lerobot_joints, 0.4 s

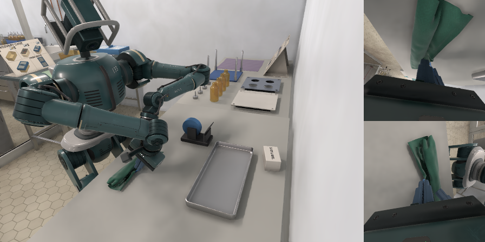R joints 109 19 -125 85 -41 86 131, 397 -101 925, -54 1 -84, -84 -11 54, 2. L joints 85 31 -94 126 69 -52 22, 347 -53 927, 14 -60 -79, 98 22 0, 0. Torso joints 360. Base. Camera 933 -485 1440, -57 67 -48, 77 63 -5
{"right_j1.pos": 108.7, "right_j2.pos": 19.3, "right_j3.pos": -124.8, "right_j4.pos": 84.7, "right_j5.pos": -41.3, "right_j6.pos": 85.5, "right_j7.pos": 131.4, "right_grip.pos": 1, "left_j1.pos": 84.6, "left_j2.pos": 31.0, "left_j3.pos": -93.8, "left_j4.pos": 125.5, "left_j5.pos": 68.7, "left_j6.pos": -51.6, "left_j7.pos": 22.5, "left_grip.pos": 0, "t1.pos": 360.2, "forward.pos": 0.0, "left.pos": 0.0, "turn_left.pos": 0.0}

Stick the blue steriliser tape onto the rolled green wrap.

{"right_j1.pos": 111.8, "right_j2.pos": 22.0, "right_j3.pos": -124.8, "right_j4.pos": 90.9, "right_j5.pos": -43.0, "right_j6.pos": 81.4, "right_j7.pos": 134.2, "right_grip.pos": 3, "left_j1.pos": 84.6, "left_j2.pos": 31.0, "left_j3.pos": -93.8, "left_j4.pos": 125.5, "left_j5.pos": 68.7, "left_j6.pos": -51.6, "left_j7.pos": 22.5, "left_grip.pos": 2, "t1.pos": 360.2, "forward.pos": 0.0, "left.pos": 0.0, "turn_left.pos": 0.0}
